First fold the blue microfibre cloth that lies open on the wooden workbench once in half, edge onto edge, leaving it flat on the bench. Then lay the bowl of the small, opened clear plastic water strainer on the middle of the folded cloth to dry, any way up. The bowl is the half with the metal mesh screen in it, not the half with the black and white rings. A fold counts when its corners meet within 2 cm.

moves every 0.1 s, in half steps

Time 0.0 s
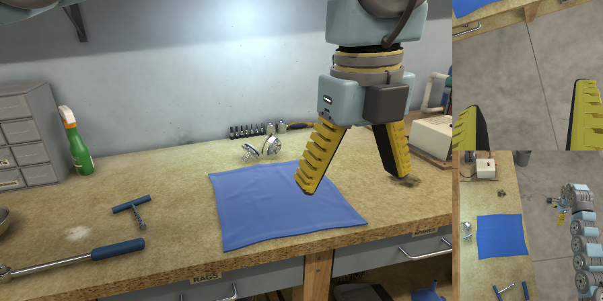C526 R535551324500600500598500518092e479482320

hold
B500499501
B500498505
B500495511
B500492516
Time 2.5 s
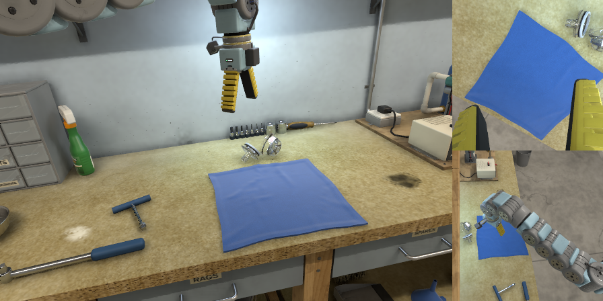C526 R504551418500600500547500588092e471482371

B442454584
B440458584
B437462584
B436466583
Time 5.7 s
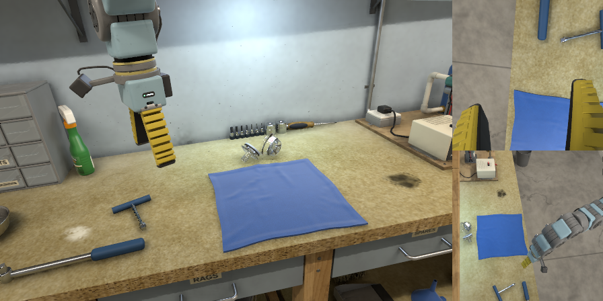C526 R464553361500600500448500585089e494482312

R511514517500526500496
R512516519500526500500
R510516520500528500497
R510516520501530502500
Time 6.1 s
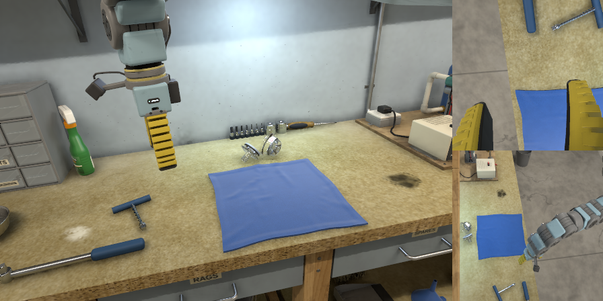C526 R466556365501600500467500594083e495484316

R513518521501532502497
R513520523500532500500
R512520523500532500496
R513522523500534500500
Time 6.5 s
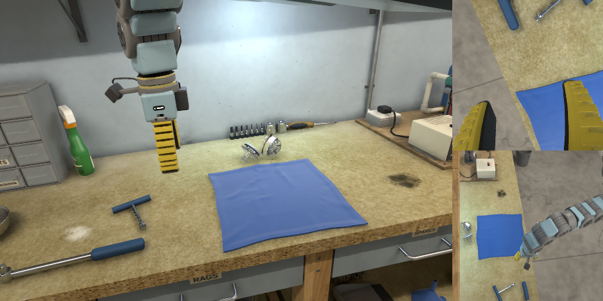C526 R469560369500600500488500599076e497486321

R516522524501536502497
R517522526501536502500
R515524526500536500497
R517524526500536500500
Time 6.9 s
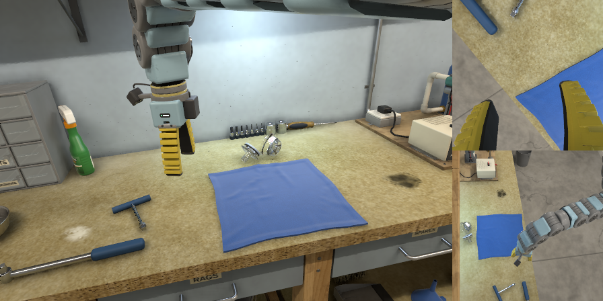C526 R473566375500600500519500598072e499489326

R519524525500536500496
R519528525501536502500
R517530527501536502497
R519528525500536500500
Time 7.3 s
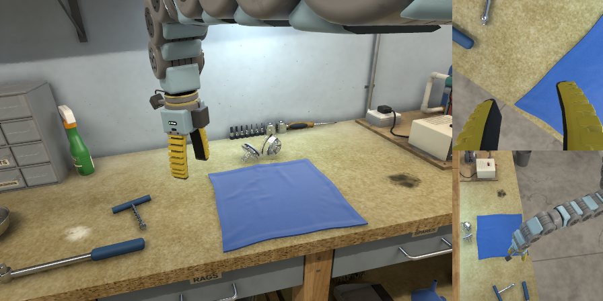C526 R477572381500600500545500589067e501492332

R519526525500536500496
R518528523501536502500
R520528522503536501497
R517528521502534499500
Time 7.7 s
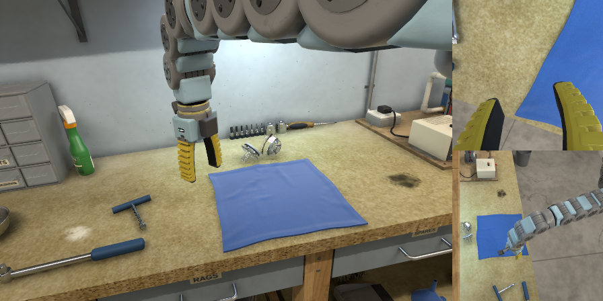C526 R481578386500600500568500573061e504496336

R517528521500534500497
R520526522501534502500
R522526522501532502497
R516524519500530500500
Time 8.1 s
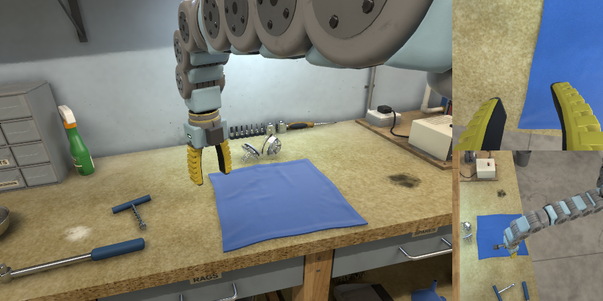C526 R485585391500600500585500553057e507501341

R516524517500528500500
R516524517501526502500
R517524517501526502496
R515522516500524500500
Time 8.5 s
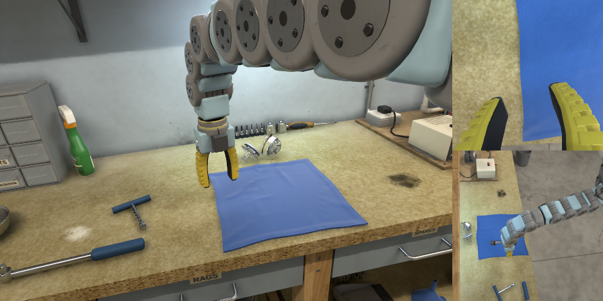C526 R489590394500600500594500534054e510505345

R514522514502522499500
R513520512503520501500
R510516509501516502500
R505508507
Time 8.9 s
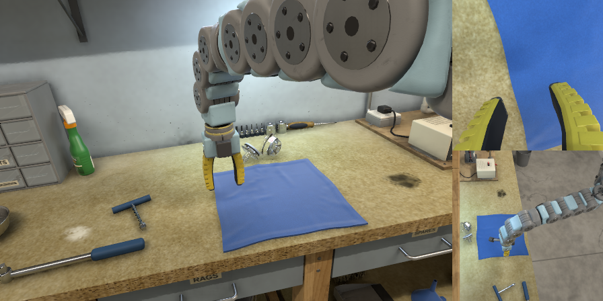C526 R492594397500600500598500519054e512508348

R501502502500502500503
hold
R501500502500500500497
R500500500
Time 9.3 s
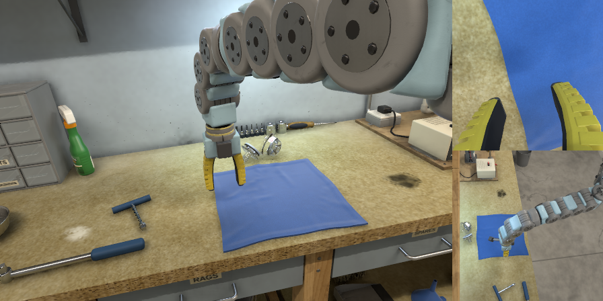C526 R492595397500600500598500519052e512509348

hold
hold
hold
R500508500
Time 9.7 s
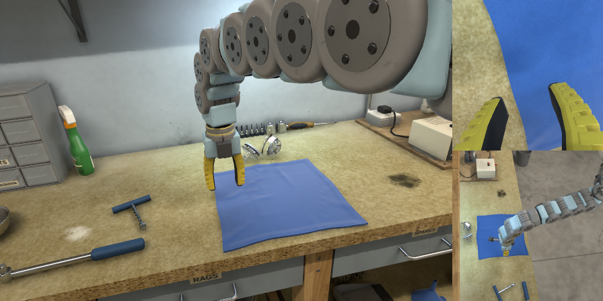C526 R492595397500600500598500519052e512509348

R501518502500500500496
R503524501
R503526501500500500496
R499530498
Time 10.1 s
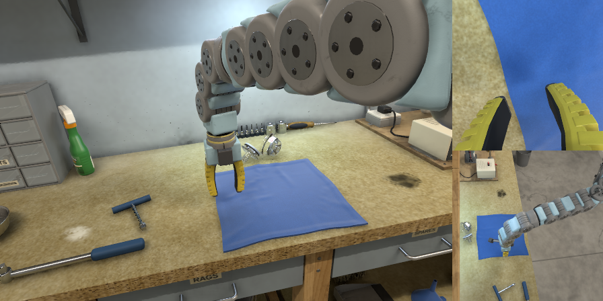C526 R492600398500600500598500519046e513513349

R499530498
R501526497
R499522498
hold
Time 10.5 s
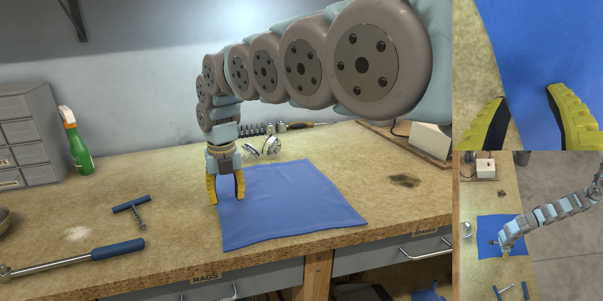C526 R492605397501600500598500519046e513517350

R500504500501500502503
hold
R500500500500500500495
hold
